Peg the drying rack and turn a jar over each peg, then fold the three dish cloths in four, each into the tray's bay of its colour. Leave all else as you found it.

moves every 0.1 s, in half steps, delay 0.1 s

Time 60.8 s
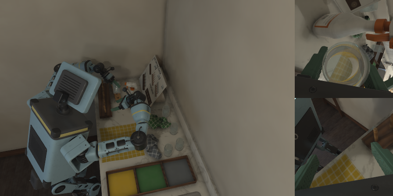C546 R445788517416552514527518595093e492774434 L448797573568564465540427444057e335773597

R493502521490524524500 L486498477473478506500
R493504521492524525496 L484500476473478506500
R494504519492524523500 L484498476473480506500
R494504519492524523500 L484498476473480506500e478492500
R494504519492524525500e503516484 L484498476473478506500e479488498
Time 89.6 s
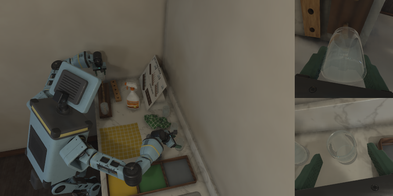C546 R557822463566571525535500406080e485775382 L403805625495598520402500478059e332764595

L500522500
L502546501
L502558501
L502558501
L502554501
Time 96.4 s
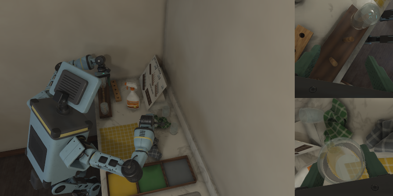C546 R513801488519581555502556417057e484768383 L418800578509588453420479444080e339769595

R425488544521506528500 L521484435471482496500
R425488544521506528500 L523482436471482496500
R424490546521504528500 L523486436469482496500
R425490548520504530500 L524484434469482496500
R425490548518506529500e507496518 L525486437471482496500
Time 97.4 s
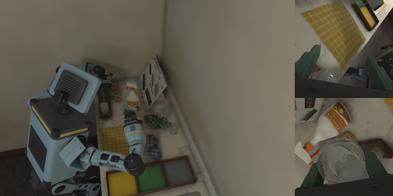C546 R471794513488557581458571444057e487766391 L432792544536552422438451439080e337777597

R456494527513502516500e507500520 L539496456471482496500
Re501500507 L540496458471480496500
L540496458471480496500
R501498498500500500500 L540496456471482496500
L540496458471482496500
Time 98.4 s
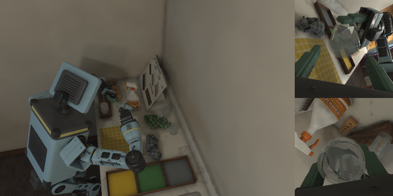C546 R463793518484550585450571450057e488766395 L449790525560515421451429449080e345790595

L518502484
L534504467e544494488
L541502461e549490486
L537502464e545492487
L532502470e538494488
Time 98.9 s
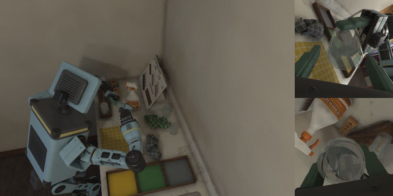C546 R463793518484550585450571450057e488765395 L456791519560515421451429449080e352789593

L524498475e531494489
L513496486e516496494
L504500495e505498498
hold
hold
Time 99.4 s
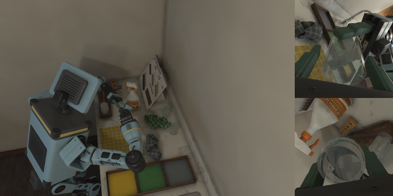C546 R463793518484550585450571450057e488765395 L461791514560515421451429449080e359788591

L500500500498500499494
hold
L500500500500500500494
hold
L498500499501500498494
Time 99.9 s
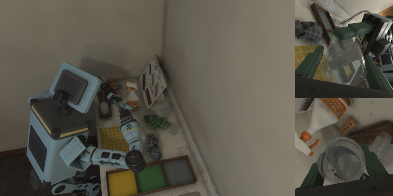C546 R463793518484550585450571450057e488765395 L461791514560514421451429450070e359789591

hold
L500500500500500500494
hold
L500500500500500500494
hold
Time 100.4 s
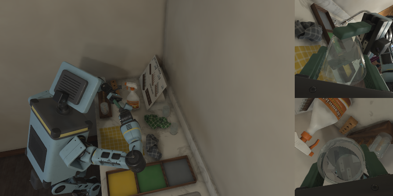C546 R463793518485550585450571450057e488765395 L461791514560514421450429450059e359789591

L500500500500500500494
hold
hold
R500500500500500500527
hold
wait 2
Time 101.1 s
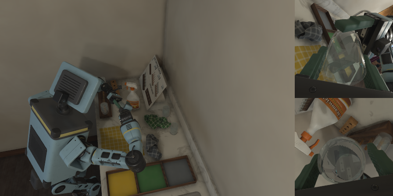C546 R463793518485550585450571450084e488765395 L461791514560514421451429450059e359789591

hold
hold
R504486476
R510472450
R521468440498498495500
R531476443492496488500 L497500501502502501500
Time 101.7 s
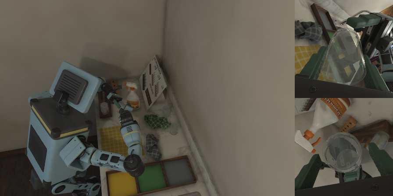C546 R465789511485550585451571450084e487767390 L461791514560514421450429450059e359789591

R542490462486494481500 L482502516512508503500
R552504479484492476500 L464502533523514503500
R555512489483492473500 L456504538527516503500
R554516490482492471503 L456506536527518503500
R554516490482492471500 L457504534527518503500e477466508
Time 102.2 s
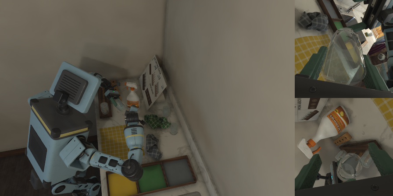C546 R479789502493565576472572436087e485767385 L452792521550531419446438443059e353782593

R554516490482494471496e503484514 L456502536527518503500e478464506
R554516490482494471500 L456502536527518503500e479466504
R554516490482492471500 L456502536527518503500
R554518490482492471500 L460502537529516504500
R554516490484494471500 L464502539526516505500
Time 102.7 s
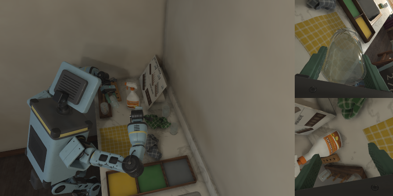C546 R493793500505576565494565425083e485764388 L441793530537551422438451439059e348775594

R556512491484494471500 L466504544526518505500
R558512492482492471503 L467506547527518503500
R556514491482492471500 L470504550527518503500
R555514489484494471495 L470506550529518504500
R555514489484494471500 L474506552529518504500
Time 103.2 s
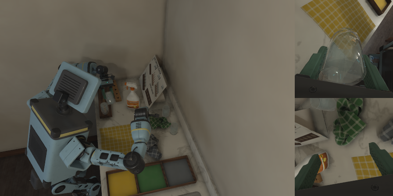C546 R508797498523581554516551416086e487763392 L432794543523570433429464439059e345769594

R555514489482492471500 L475506553527516503500e497474497
R555514489481492472500 L478506556527516503500
R554512490484494471500e502492512 L477506558527518503500
R554510490484492471500 L477506560527518503500
R554508490482492471503 L477504560529518504500
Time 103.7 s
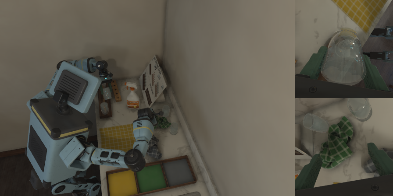C546 R523801495541580543534530411081e487762395 L425796558511586451420478444059e344764593

R556512491482494471500 L477506558529516504500
R561518494484492471496 L480506557527516503500
R564528499485492474500 L481506559527518503500
R564538503486494477500 L479504559529518504500
R555548508490496483500e510510528 L479504559529516504500e493486497
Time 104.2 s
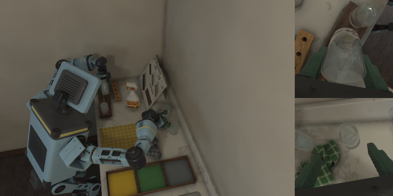C546 R540806494558574534545506411081e489763399 L419797575502597474412489453059e343761593

R544554514e509512530 L479504560527516503500e488482497
R536556518500500496500 L478502562527518503500e487488499
R532552518501500498500 L478502562527518503500
R519534510 L479504560527518503500
L479502560529516504500
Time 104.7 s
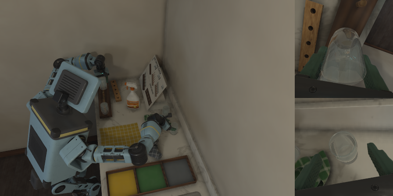C546 R551820497562571533546500411081e491767407 L413799591497600500406497467059e339758593

L479504559527516503500
R498498499 L480514557524514504500
L484528543516510503500
L489536526
L495524513
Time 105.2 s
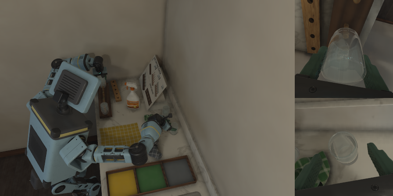C546 R551821498562571533546500411081e492768408 L408803605495598520402500478059e335759594

L499508502
hold
hold
L498522499
L497548501e494514504
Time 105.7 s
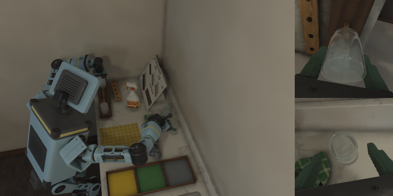C546 R551821498562571533546500411081e492768408 L408806606496598520402500478059e334761594

L499560502e496518505
L502556501
R500500500 L502554496
L500552496
L501536498
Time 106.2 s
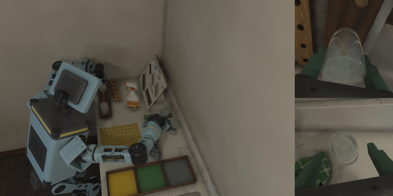C546 R551821498562571533546500411081e492768408 L408821606495598520402500478059e333766596

L500522500
L500514500
L500512500
L500506500
hold
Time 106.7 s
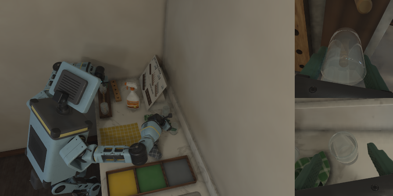C546 R551821498562571533546500411081e492768408 L408826606496598520402500478059e333769596

hold
L500504500500500500521
L501502498
hold
hold
hold
